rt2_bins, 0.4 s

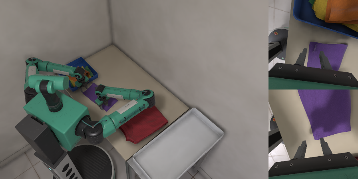R 400 -30 61, 0 0 -100, 97 -25 0, 44. L 453 222 58, -1 0 -100, 98 -21 -1, 40. Base. Camera -304 -755 1543, 52 33 -79, 53 -85 0

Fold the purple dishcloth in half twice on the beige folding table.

0 140 132 128 128 128 79 133 129 129 125 128 128 125 179 128 128 128
